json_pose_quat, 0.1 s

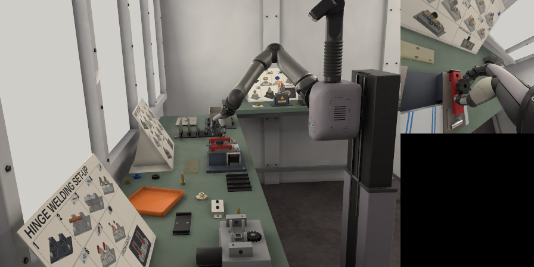R 483 -250 966, 0 0 -100, 73 -68 0, 42, tips 12 12 104, 20 66 105, 5 66 105, -8 34 53. Base. Camera 508 1406 1403, 4 -97 -25, -100 -2 -5
{"arm": {"position": [0.483, -0.250, 0.966], "rotation": [0.001, -0.917, -0.399, 0.000], "gripper": 0.042, "thumb": [0.012, 0.012, 0.104], "index": [0.020, 0.066, 0.105], "middle": [0.005, 0.066, 0.105], "ring": [-0.008, 0.034, 0.053]}, "base": [0.000, 0.000, 0.000]}

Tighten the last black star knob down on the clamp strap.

{"arm": {"position": [0.482, -0.249, 0.966], "rotation": [0.002, -0.774, -0.633, 0.000], "gripper": 0.040, "thumb": [0.012, 0.013, 0.104], "ring": [-0.008, 0.034, 0.055]}}
